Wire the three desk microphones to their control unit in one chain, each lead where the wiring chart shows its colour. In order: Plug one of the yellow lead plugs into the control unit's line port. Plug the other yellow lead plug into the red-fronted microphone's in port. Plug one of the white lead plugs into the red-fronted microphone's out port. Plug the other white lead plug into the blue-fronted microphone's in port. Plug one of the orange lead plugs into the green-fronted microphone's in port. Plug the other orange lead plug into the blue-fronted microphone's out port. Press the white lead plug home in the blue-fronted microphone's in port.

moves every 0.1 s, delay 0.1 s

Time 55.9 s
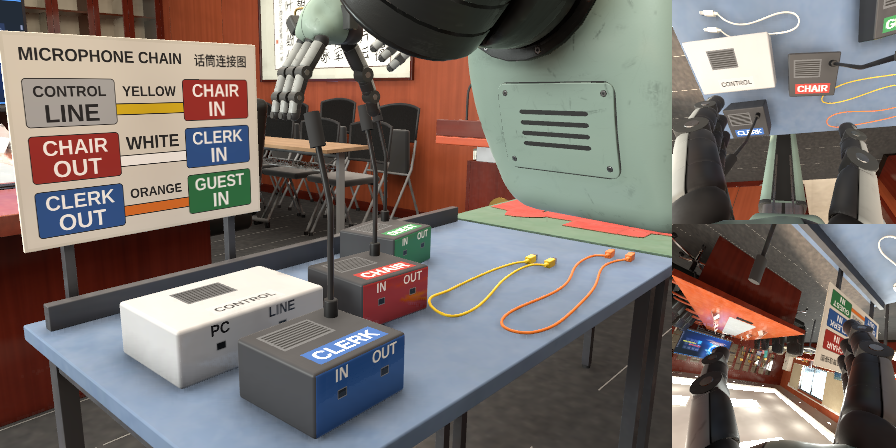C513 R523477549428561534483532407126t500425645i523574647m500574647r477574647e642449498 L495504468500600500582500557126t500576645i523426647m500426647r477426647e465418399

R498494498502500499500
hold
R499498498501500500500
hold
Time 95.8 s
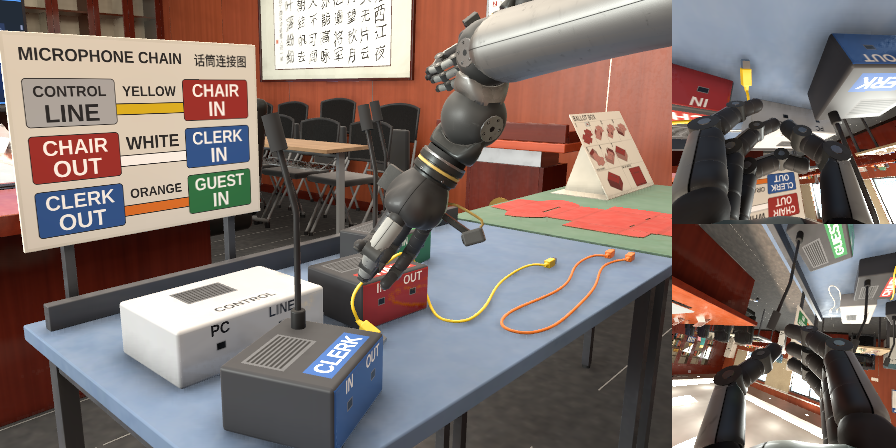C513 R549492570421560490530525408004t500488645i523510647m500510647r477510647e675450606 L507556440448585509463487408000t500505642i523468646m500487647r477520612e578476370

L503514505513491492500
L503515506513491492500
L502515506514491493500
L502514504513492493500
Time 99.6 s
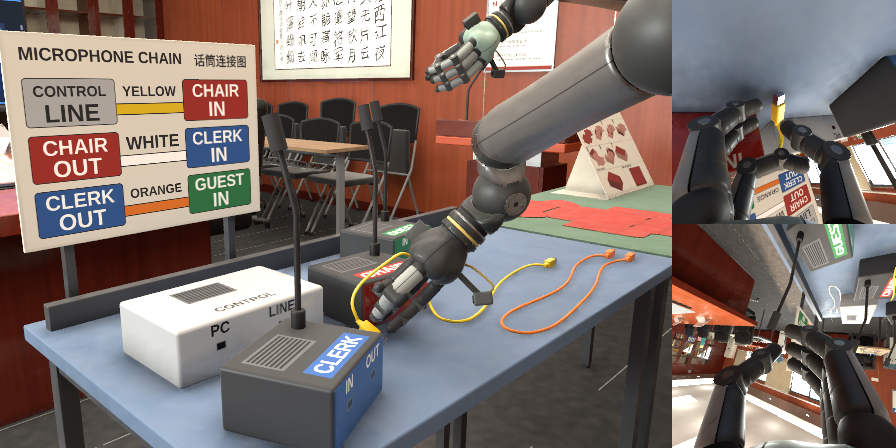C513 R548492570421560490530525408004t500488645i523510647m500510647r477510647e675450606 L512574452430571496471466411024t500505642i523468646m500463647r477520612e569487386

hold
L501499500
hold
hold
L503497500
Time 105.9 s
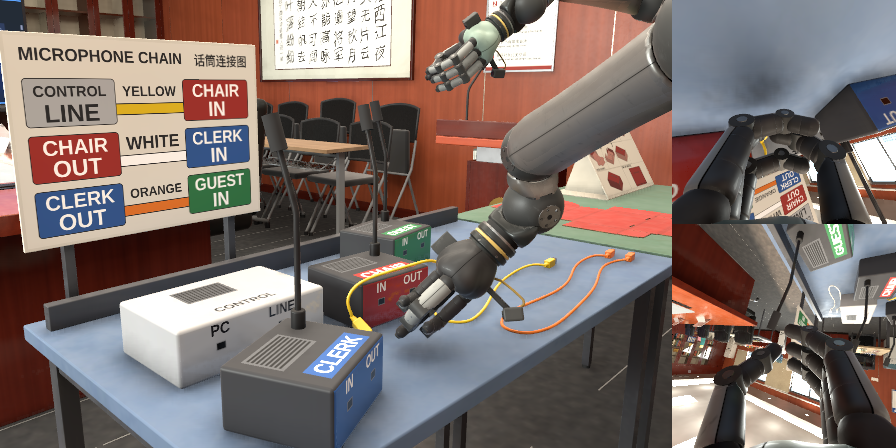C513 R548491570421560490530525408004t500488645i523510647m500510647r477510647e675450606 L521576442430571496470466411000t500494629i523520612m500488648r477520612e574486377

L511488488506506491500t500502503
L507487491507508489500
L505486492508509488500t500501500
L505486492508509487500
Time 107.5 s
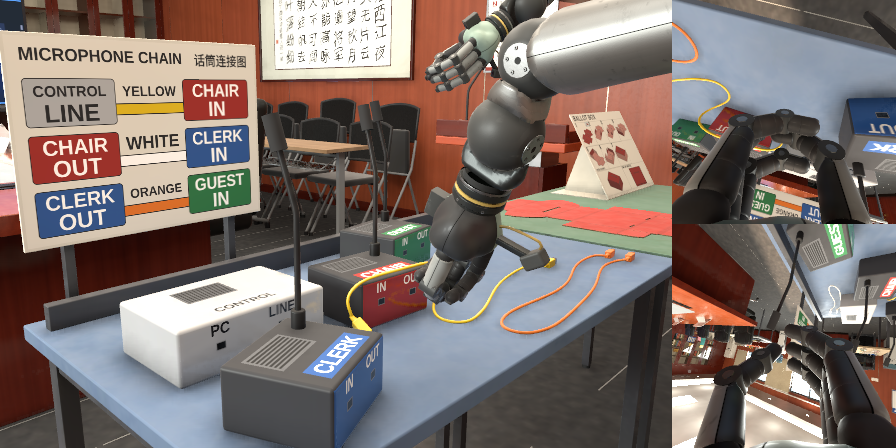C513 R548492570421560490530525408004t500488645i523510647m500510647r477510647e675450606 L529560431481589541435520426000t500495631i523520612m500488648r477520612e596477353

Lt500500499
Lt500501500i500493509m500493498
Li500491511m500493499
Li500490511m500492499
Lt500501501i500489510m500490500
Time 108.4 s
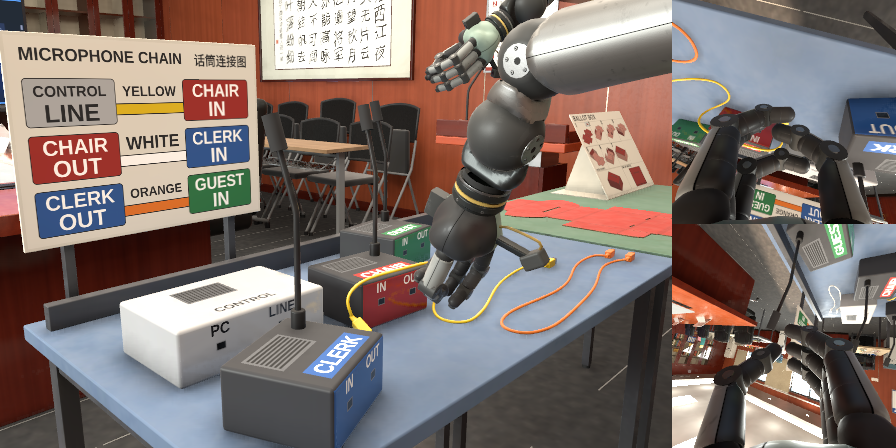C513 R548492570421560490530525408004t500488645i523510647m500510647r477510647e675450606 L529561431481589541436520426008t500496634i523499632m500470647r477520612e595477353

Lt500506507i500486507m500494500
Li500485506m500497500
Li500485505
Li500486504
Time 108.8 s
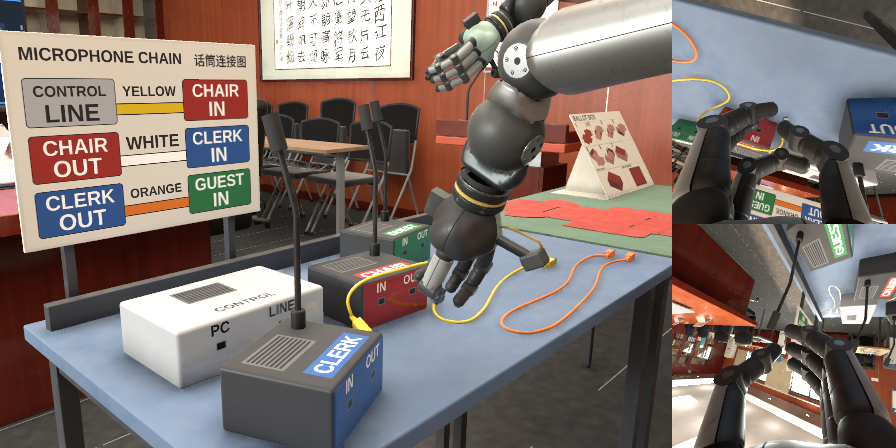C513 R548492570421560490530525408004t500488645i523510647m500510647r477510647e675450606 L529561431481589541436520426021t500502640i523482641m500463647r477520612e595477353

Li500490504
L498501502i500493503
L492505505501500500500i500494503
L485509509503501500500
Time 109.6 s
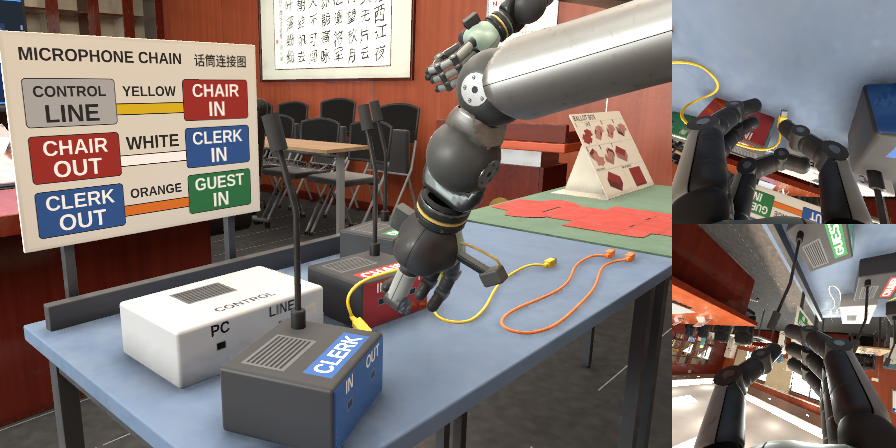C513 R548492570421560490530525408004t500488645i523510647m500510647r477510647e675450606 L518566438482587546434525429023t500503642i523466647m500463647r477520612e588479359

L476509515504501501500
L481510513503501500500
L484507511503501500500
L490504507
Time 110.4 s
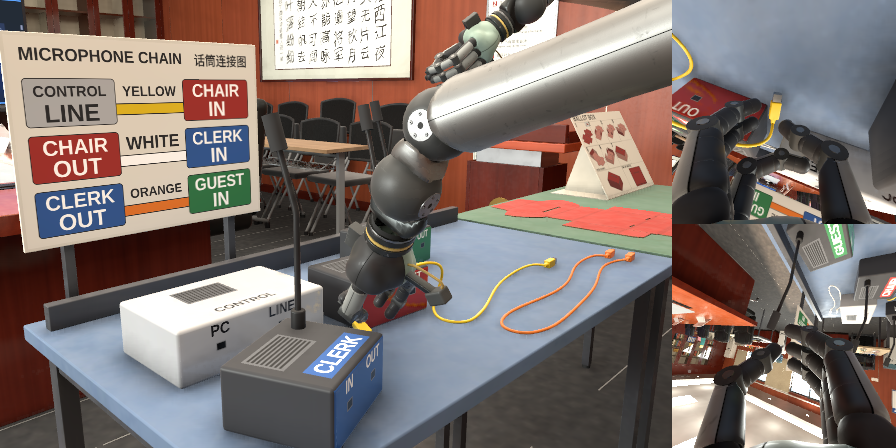C513 R548491570421560490530525408004t500488645i523510647m500510647r477510647e675450606 L506572445483583553433530432023t500503642i523466647m500463647r477520612e578481370

hold
Lt500507503i500510500m500506500
Li500510501
Li500516496
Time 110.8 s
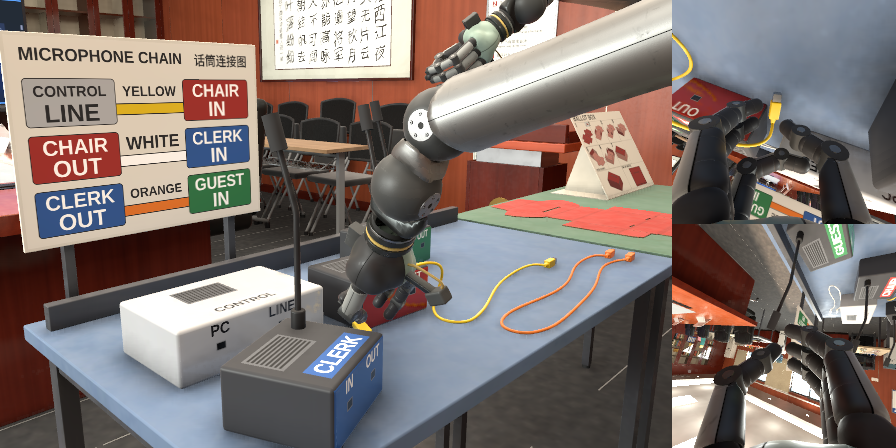C513 R548492570421560490530525408004t500488645i523510647m500510647r477510647e675450606 L506572445483583553433530432023t500504642i523468647m500464647r477520612e578481370

Li500516496
Li500516495
Li500515494m500501500
Li500515493
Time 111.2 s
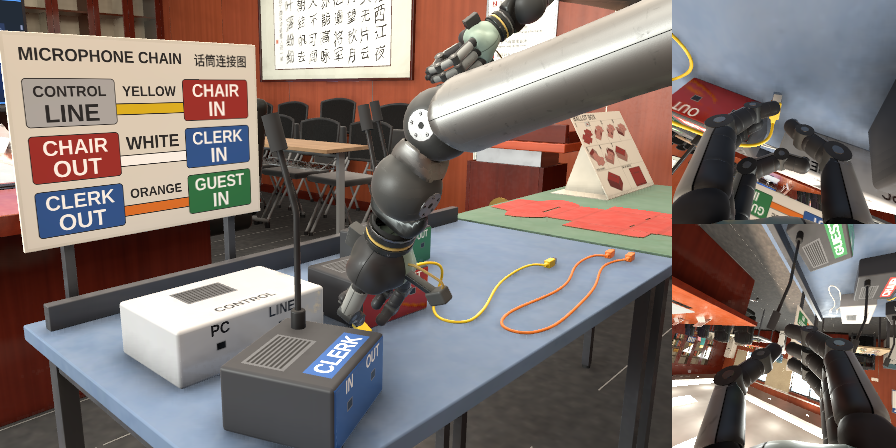C513 R548492570421560490530525408004t500488645i523510647m500510647r477510647e675450606 L506572445483583553433530432023t500509644i523489642m500468647r477520612e578481370

Li500514492
Li500513492
Li500513491
Li500512490
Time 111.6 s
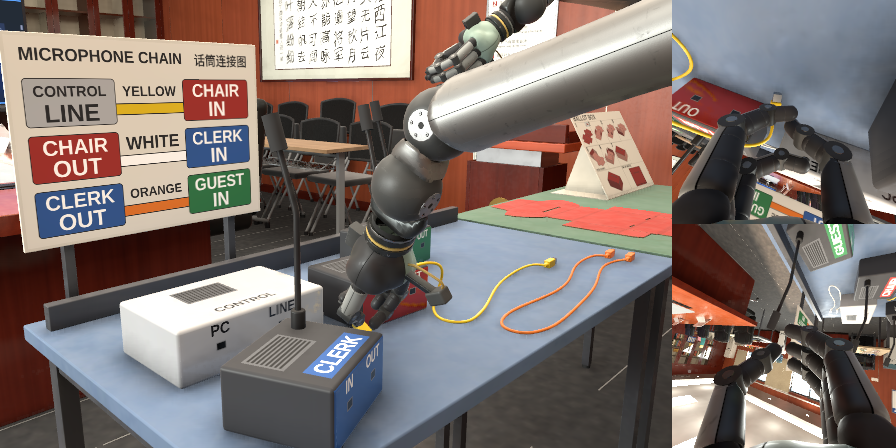C513 R548492570421560490530525408004t500488645i523510647m500510647r477510647e675450606 L506572445483583553433530432023t500510644i523506633m500469647r477520612e578481370

Li500510491
L501499501501501500500i500506492
L500502503504504499500i500504494
L499506505507508498500i500502495
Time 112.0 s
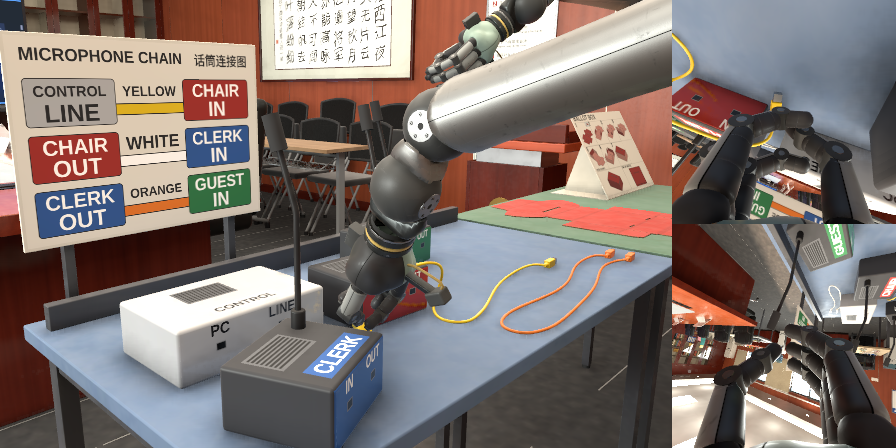C513 R548492570421560490530525408004t500488645i523510647m500510647r477510647e675450606 L506572445484582554432531433023t500510644i523517622m500469647r477520612e578481370

L498508505508510498500i500501495
L497509506509510498500i500501495
L498510508507508499500i500501495
L499511509505506499500i500501496
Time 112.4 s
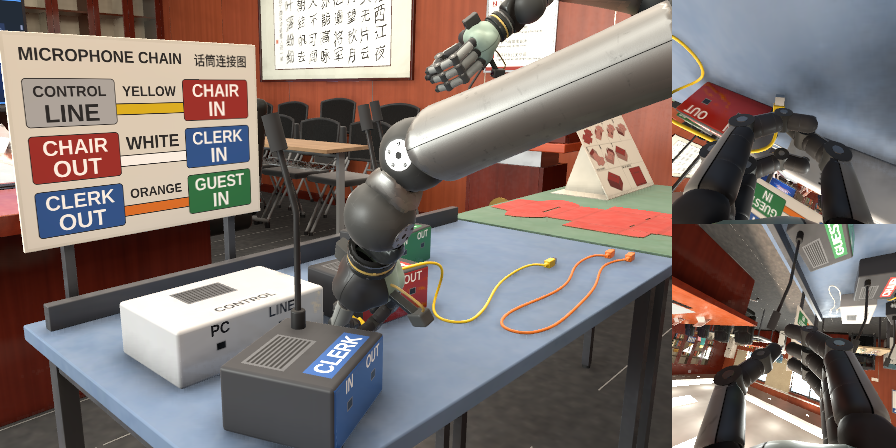C513 R548492570421560490530525408004t500488645i523510647m500510647r477510647e675450606 L505576448495575566425541448023t500509644i523519615m500469647r477520612e575485375

L500509509503503500500i500500497
L501508508t500497499
L501504505t500495496
Lt500496497
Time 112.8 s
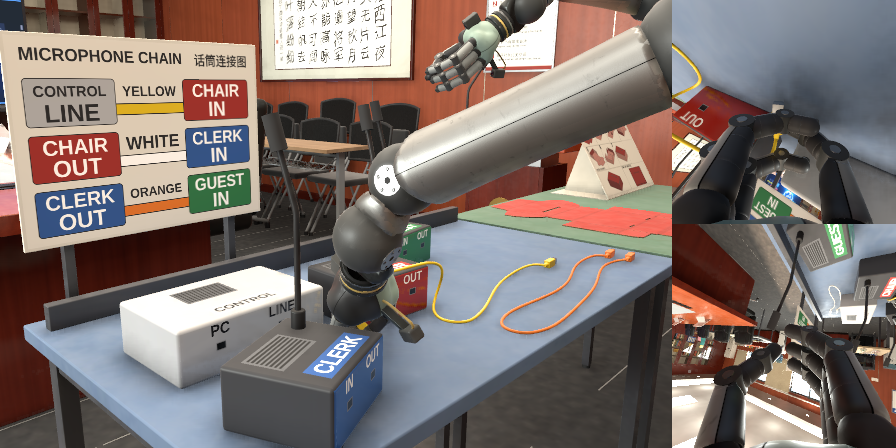C513 R548492570421560490530525408004t500488645i523510647m500510647r477510647e675450606 L504580452498573568423543452021t500508643i523520612m500469647r477520612e572489380

Lt500498497
Lt500498497
hold
Lt500498497
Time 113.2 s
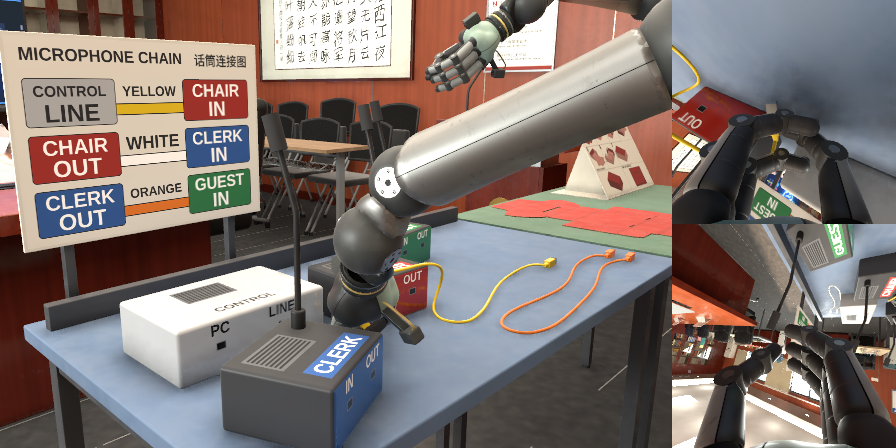C513 R548491570421560490530525408004t500488645i523510647m500510647r477510647e675450606 L504580452498573568423543452018t500504639i523519612m500469647r477520612e572489381

Lt500498497
Lt500498498
hold
hold
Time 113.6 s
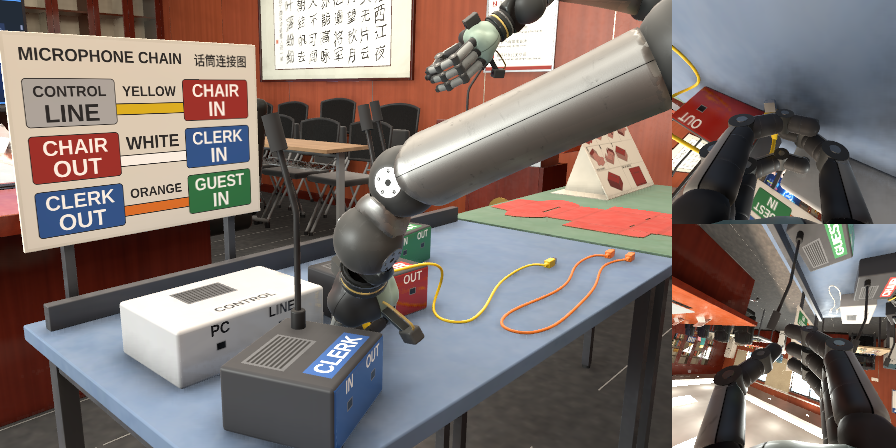C513 R548492570421560490530525408004t500488645i523510647m500510647r477510647e675450606 L504580452498573568423543452016t500502636i523519612m500469647r477520612e572489381

hold
hold
L501499502t500501501
L502500503
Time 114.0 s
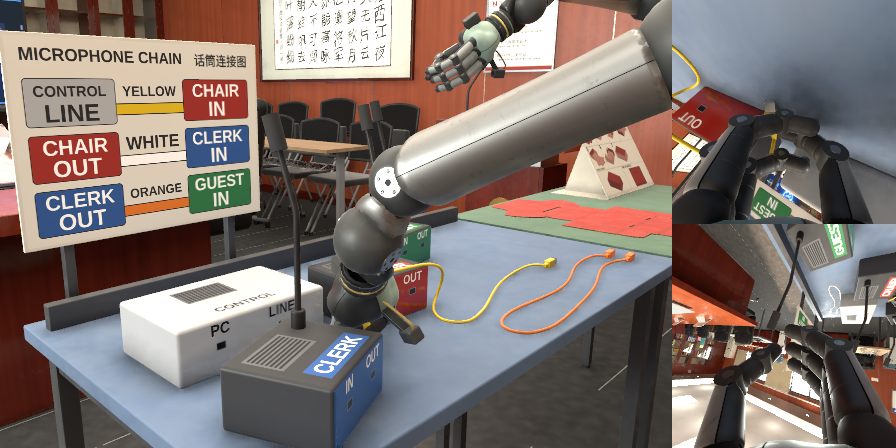C513 R548492570421560490530525408004t500488645i523510647m500510647r477510647e675450606 L504580452498573568423543452015t500501636i523519612m500469647r477520612e572489381

hold
hold
hold
hold
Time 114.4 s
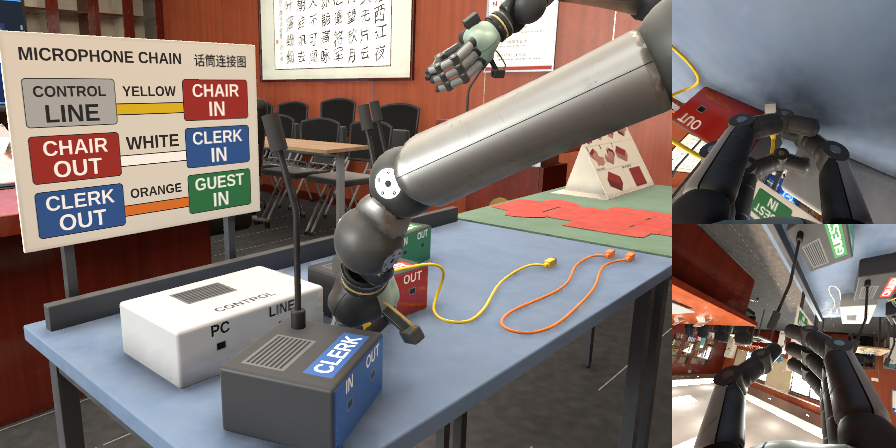C513 R548492570421560490530525408004t500488645i523510647m500510647r477510647e675450606 L504581453498573568423543452016t500502637i523519612m500469647r477520612e572489381

Lm500509501
hold
Lm500509501
Lt500498497m500510500
Lt500500497m500511499
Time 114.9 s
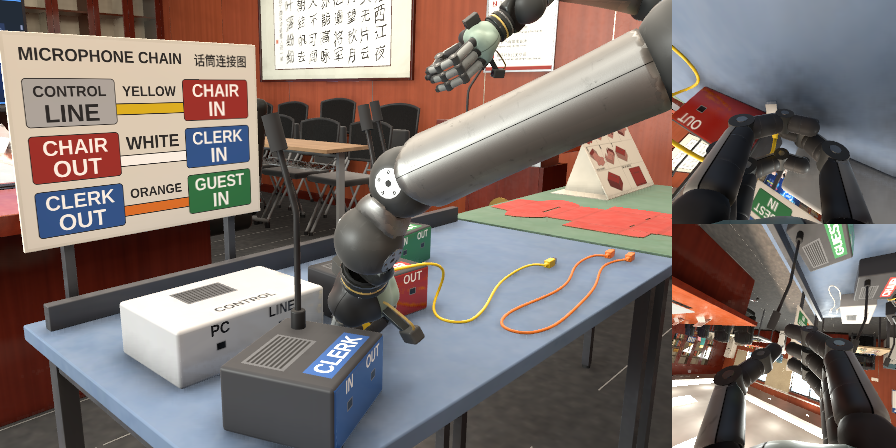C513 R548492570421560490530525408004t500488645i523510647m500510647r477510647e675450606 L504581453498573568423543452011t500503637i523519612m500474648r477520612e572489381

Lt500502498m500511499
Lt500501497
Lt500499497
Lt500495495
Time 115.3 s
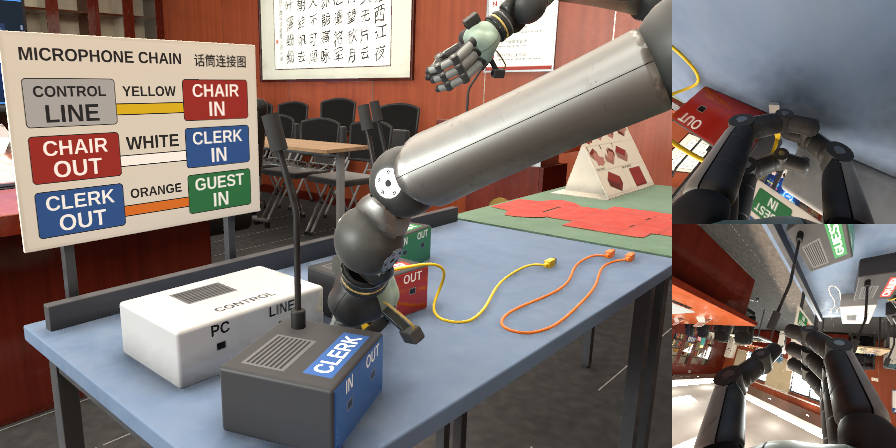C513 R548492570421560490530525408004t500488645i523510647m500510647r477510647e675450606 L504581453498573568423543452009t500505635i523519612m500478649r477520612e572489381

hold
hold
hold
hold
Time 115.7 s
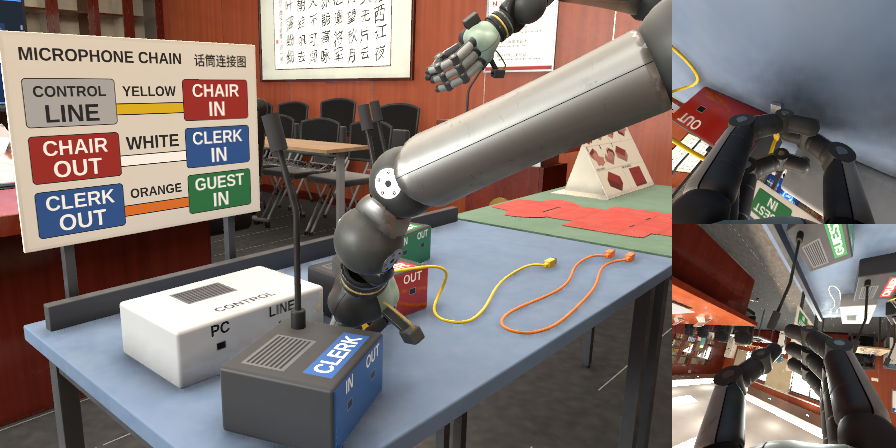C513 R548492570421560490530525408004t500488645i523510647m500510647r477510647e675450606 L504581453498573568423543452008t500504633i523519612m500478650r477520612e572489381

hold
L506495497496501502500
L512491493492502504500
L515488491490502505500
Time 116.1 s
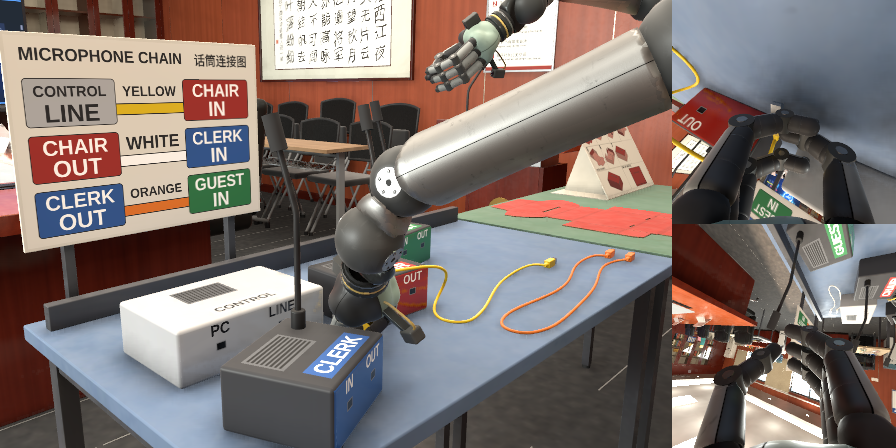C513 R548492570421560490530525408004t500488645i523510647m500510647r477510647e675450606 L505580452498575567423541452008t500504633i523519612m500478650r477520612e573488380

L516488491490502505500
L514489492490502505500
L512491493492502504500t500496505
L507494496495501502500t500494506
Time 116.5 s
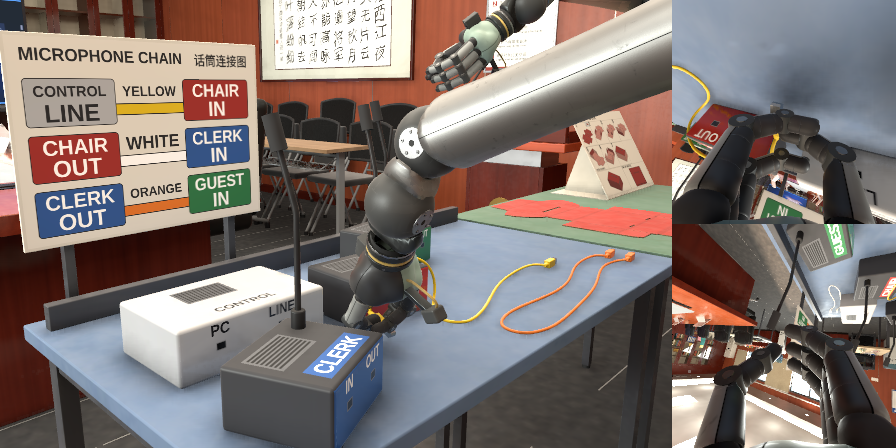C513 R549491570421560490530525408004t500488645i523510647m500510647r477510647e675450606 L511576448493583555418527449008t500503632i523519612m500478650r477520612e576482373

Lt500492506
Lt500490502
Lt500490496
Lt500497497
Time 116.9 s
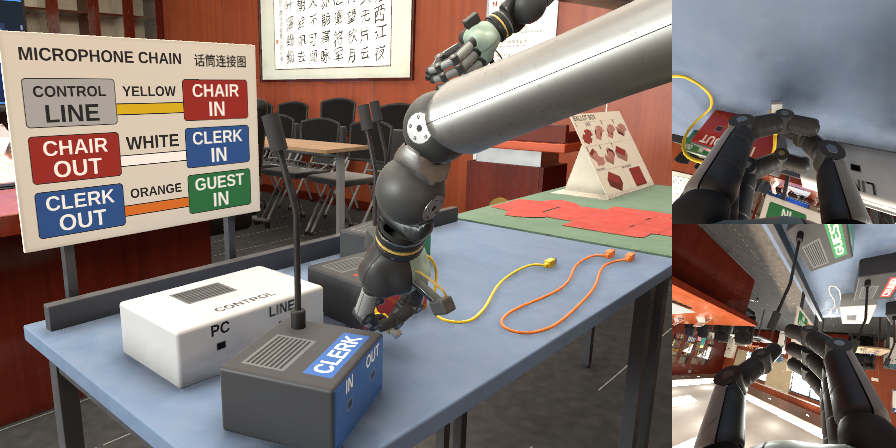C513 R548492570421560490530525408004t500488645i523510647m500510647r477510647e675450606 L512575447492585551418523448007t500502642i523519612m500477650r477520612e577481372

hold
hold
hold
L502499500500501501500
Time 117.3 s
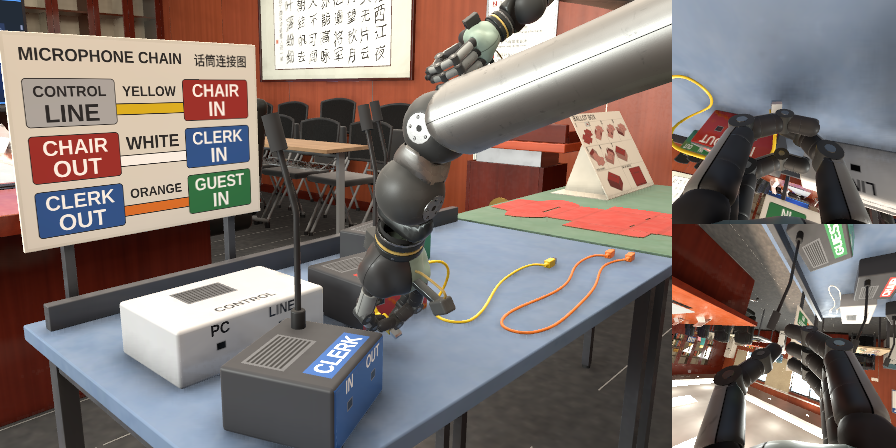C513 R548492570421560490530525408004t500488645i523510647m500510647r477510647e675450606 L512575447492585551418523449008t500502641i523519612m500477650r477520612e577481372

L503498500499503503500
L505497500498505506500
L508495500497508509500
L510495500497511510500
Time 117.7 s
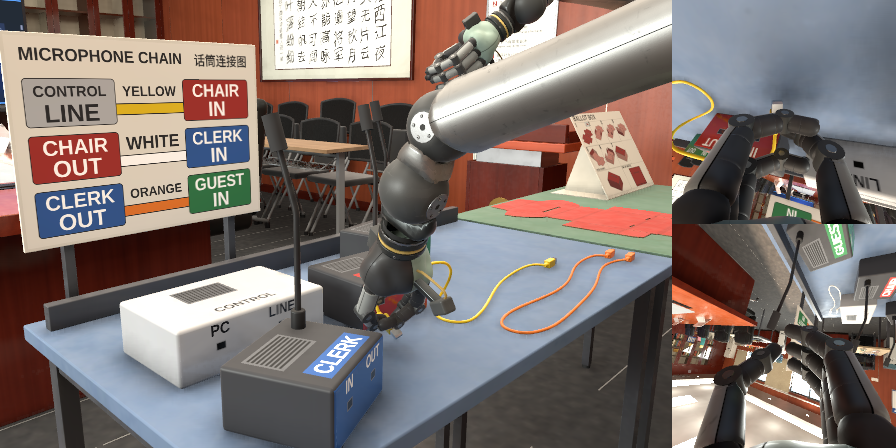C513 R548492570421560490530525408004t500488645i523510647m500510647r477510647e675450606 L513575447490586551414519452008t500503641i523519612m500477650r477520612e578480371

L511494500496512512500e504493493
L511494500496513513500e506494492
L511494501496513513500
L511496500495512512500
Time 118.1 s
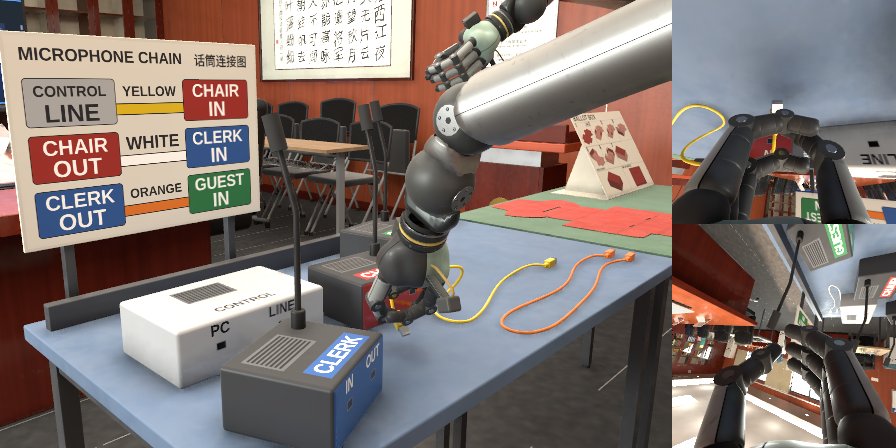C513 R548491570421560490530525408004t500488645i523510647m500510647r477510647e675450606 L517572447484586548405501467008t500503641i523519612m500477650r477520612e581478366

L512495501496512512500
L512496500497513513500
L509498500500513513500
L508500500503513512500
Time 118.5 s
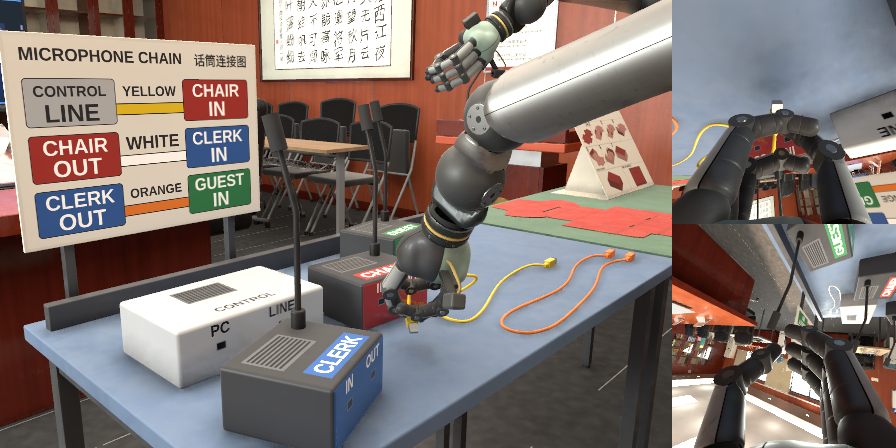C513 R548492570421560490530525408004t500488645i523510647m500510647r477510647e675450606 L521571447477585547403481486008t500503641i523519612m500477650r477520612e585478362

L507502499505513512500
L507504499506513512500
L507503500506513511500
L507503500506513511500
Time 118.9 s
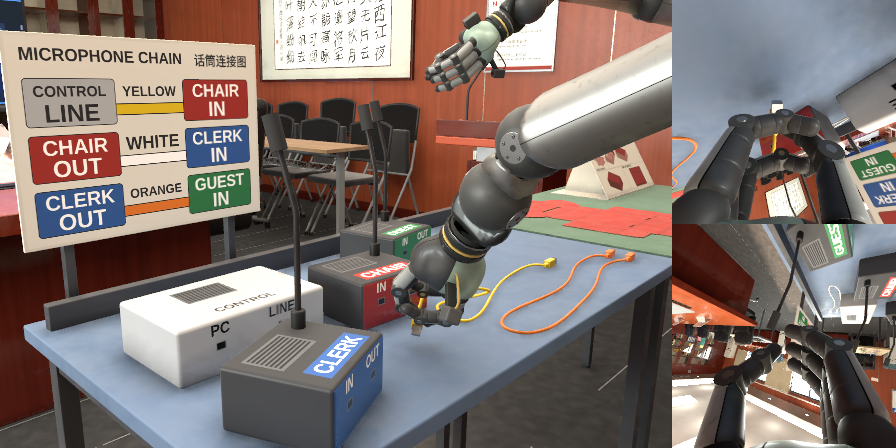C513 R548491570421560490530525408004t500488645i523510647m500510647r477510647e675450606 L524572447472577557407464504008t500503641i523519612m500477650r477520612e591480357

L507503500506513512500
L507502499507513512500
L506501499506513511500
L506502499505512510500
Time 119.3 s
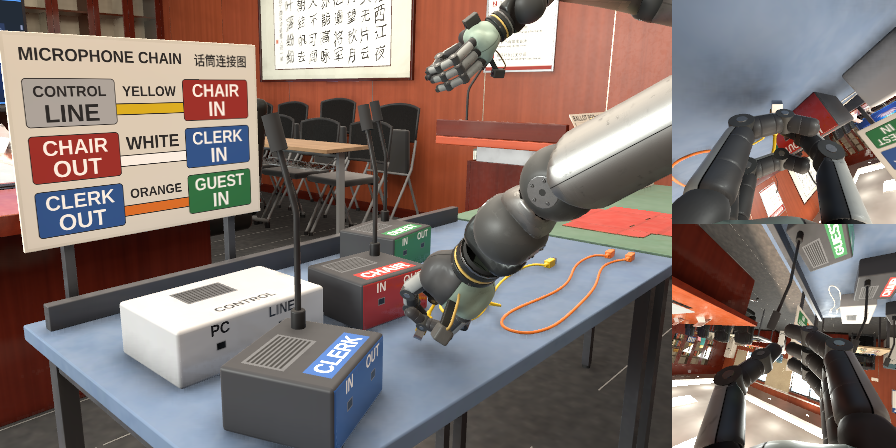C513 R548492570421560490530525408004t500488645i523510647m500510647r477510647e675450606 L526573447472567569417448517008t500503641i523519612m500477650r477520612e594481354

L505502500505509508500
L504501500504506506500
hold
L501499500500501501500
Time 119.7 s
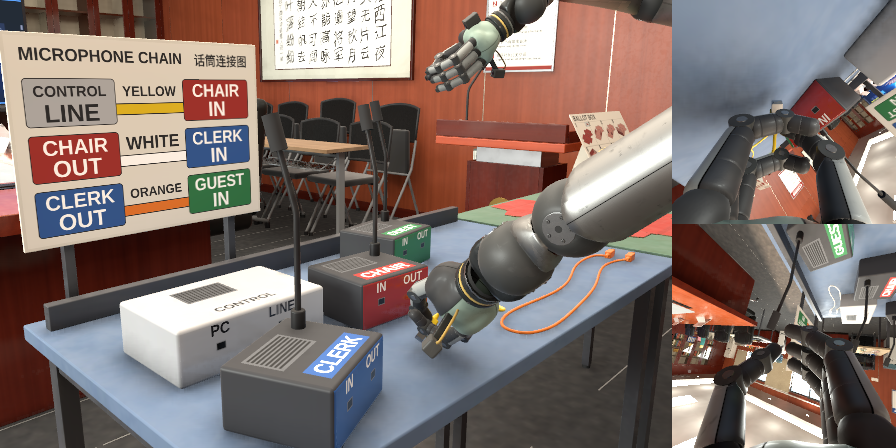C513 R548492570421560490530525408004t500488645i523510647m500510647r477510647e675450606 L528574446475558577427436524008t500503641i523519612m500477650r477520612e594483354

L501499500
hold
hold
L502500501503498503500
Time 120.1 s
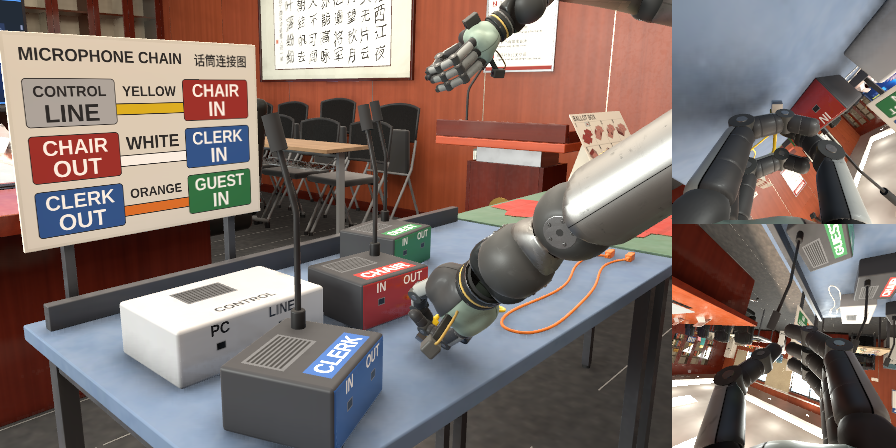C513 R548492570421560490530525408004t500488645i523510647m500510647r477510647e675450606 L528574446475558578427436525008t500503641i523519612m500477650r477520612e594483354

L503502501506495506500
L504504500507494507500
L503503499507494507500
L503502500507495506500
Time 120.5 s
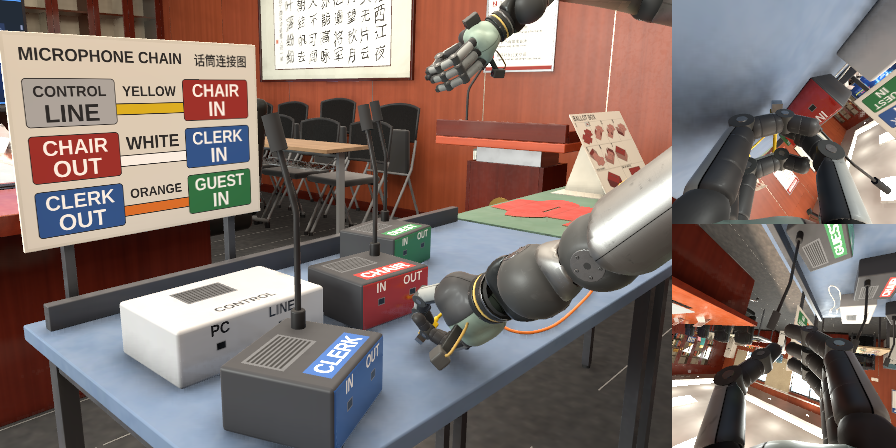C513 R548491570421560490530525408004t500488645i523510647m500510647r477510647e675450606 L529576447466549580432429515008t500503641i523519612m500477650r477520612e595484354

L503502499506495505500
L502501499504497503500
hold
L501498501500500501500
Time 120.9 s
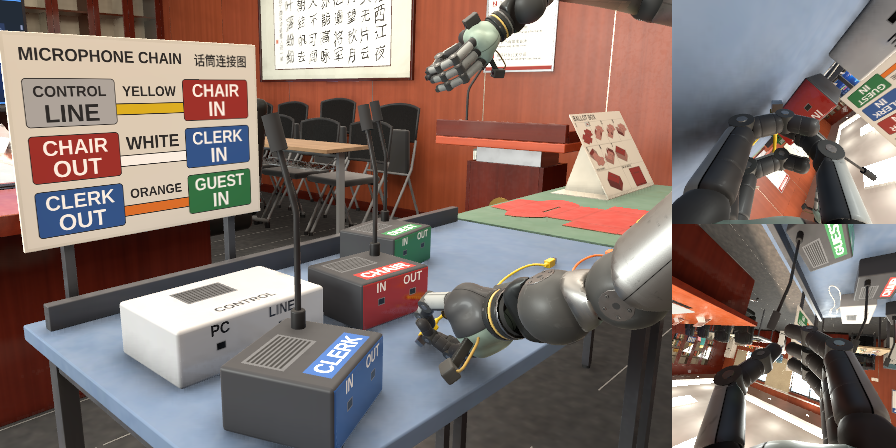C513 R548492570421560490530525408004t500488645i523510647m500510647r477510647e675450606 L529576446459541581435424506008t500503641i523519612m500477650r477520612e594487354

hold
L501499500
L501499500
hold
L501500501
L502502501
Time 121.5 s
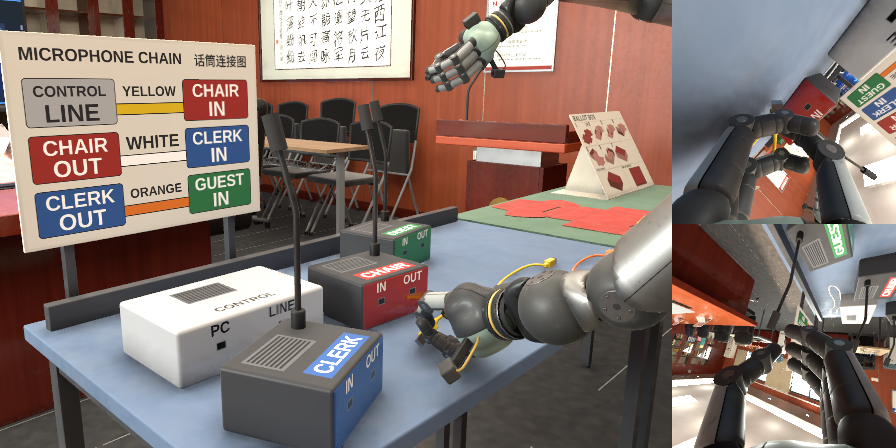C513 R548492570421560490530525408004t500488645i523510647m500510647r477510647e675450606 L529576446459541581436424506008t500503641i523519612m500477650r477520612e594487354

hold
L501500500
hold
hold
Lt500507503m500501500
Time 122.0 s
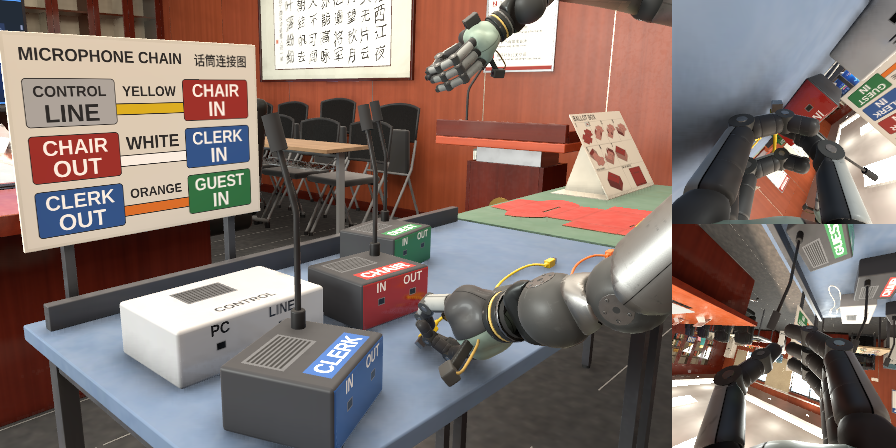C513 R548492570421560490530525408004t500488645i523510647m500510647r477510647e675450606 L529577446459541581436424506008t500503641i523519612m500477650r477520612e594487355

Lt500523507m500501500
Lt500513501m500498498
Lt500512500m500495498
Lt500512499m500496498
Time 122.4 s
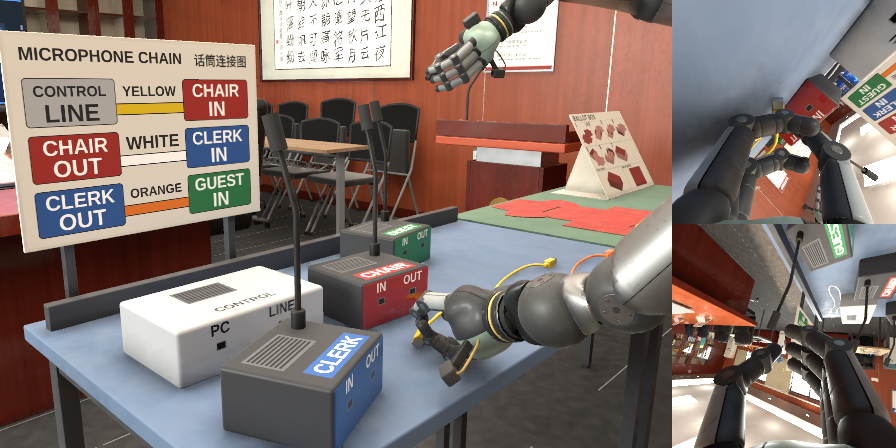C513 R548492570421560490530525408004t500488645i523510647m500510647r477510647e675450606 L529577446459541581436424506018t500514645i523519612m500478650r477520612e594487355

Lt500509499m500495498
Lt500504498m500493497
Lt500500498
Lt500498498m500491500
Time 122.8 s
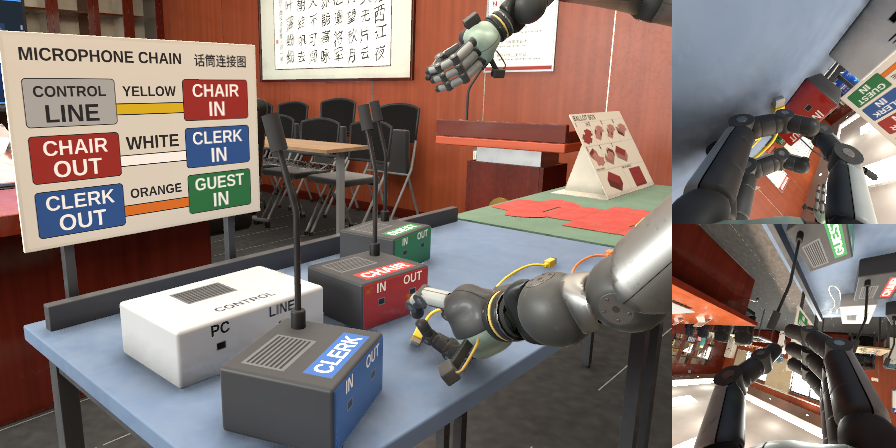C513 R548492570421560490530525408004t500488645i523510647m500510647r477510647e675450606 L529577446459541581436424506031t500525643i523519612m500476646r477520612e594487355

Lt500497497m500490502
Lt500497497m500494502
Lt500496497m500498502
Lm500501502
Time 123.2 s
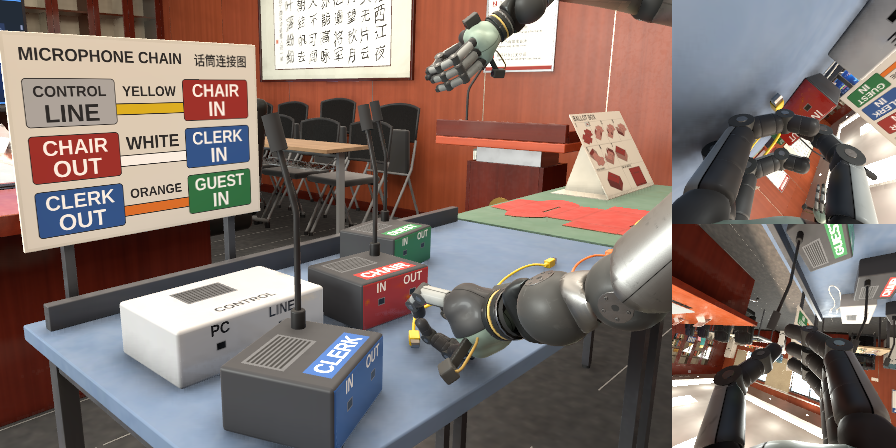C513 R548492570421560490530525408004t500488645i523510647m500510647r477510647e675450606 L529577447459541581436424506030t500522640i523519612m500474646r477520612e594487355

L503501499m500502502
L506500495m500502502
L510499491t500500501m500499502
L512496490t500501501m500496501
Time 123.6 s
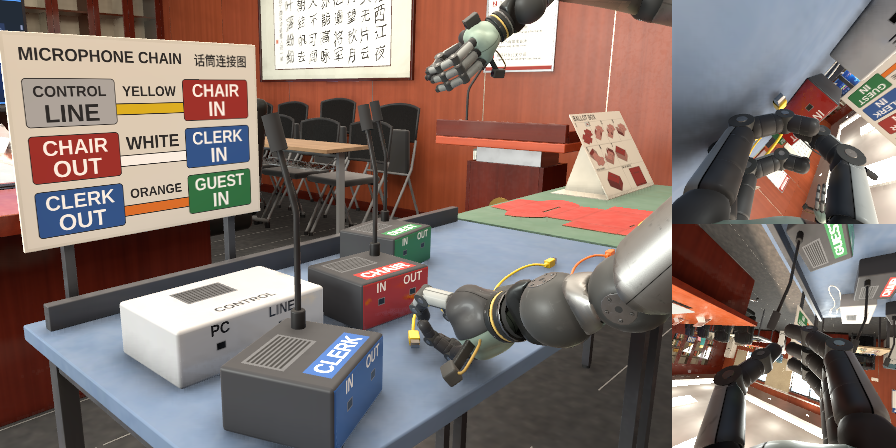C513 R548492570421560490530525408004t500488645i523510647m500510647r477510647e675450606 L530577446459541581435424506024t500519639i523519612m500477648r477520612e595487354

L511493491m500493500
L509488492m500496499
L507485493t500499499m500500498
L506484494
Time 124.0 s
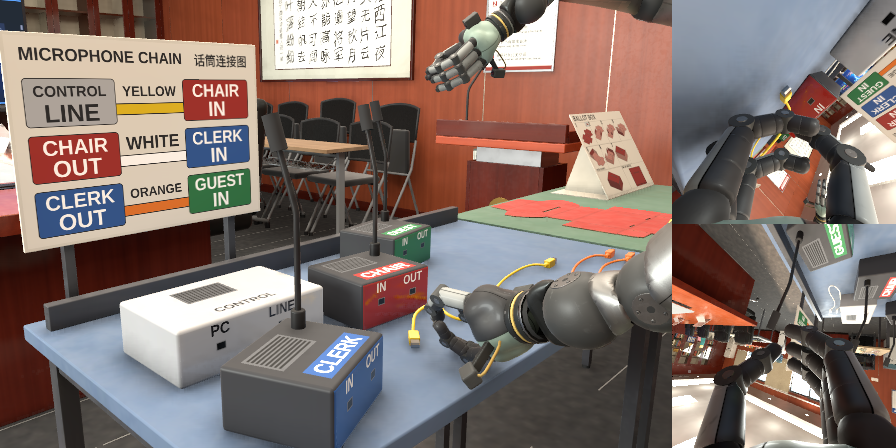C513 R548491570421560490530525408004t500488645i523510647m500510647r477510647e675450606 L534575441459541581436424506030t500520639i523519612m500472648r477520612e599484350

L506487494t500498499
L504492497
L502496499
hold
